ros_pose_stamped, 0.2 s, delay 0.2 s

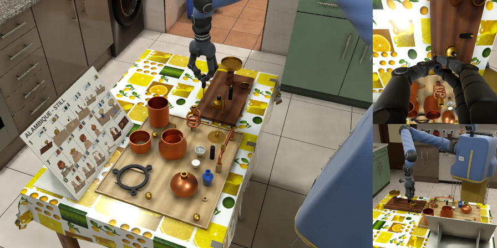R 825 -167 157, -4 -3 -100, -94 -34 5, 1, tips 0 -12 176, 15 14 178, -15 8 177. Base. Camera -27 792 1046, 52 -53 -67, -71 -71 0
pose: {position: {x: 0.8254, y: -0.1672, z: 0.1570}, orientation: {x: 0.820, y: -0.572, z: -0.011, w: 0.024}}
gripper: {position: 0.0006}
thumb: {thumb_x: 0.0000, thumb_y: -0.0123, thumb_z: 0.1759}
index: {index_x: 0.0152, index_y: 0.0136, index_z: 0.1778}
middle: {middle_x: -0.0152, middle_y: 0.0080, middle_z: 0.1772}
base: {forward: 0.0000, left: 0.0000, turn_left: 0.000}

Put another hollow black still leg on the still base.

pose: {position: {x: 0.8249, y: -0.1677, z: 0.1491}, orientation: {x: 0.820, y: -0.572, z: -0.011, w: 0.024}}
gripper: {position: 0.0000}
thumb: {thumb_x: 0.0000, thumb_y: -0.0022, thumb_z: 0.1722}
index: {index_x: 0.0152, index_y: 0.0010, index_z: 0.1722}
middle: {middle_x: -0.0152, middle_y: 0.0048, middle_z: 0.1760}
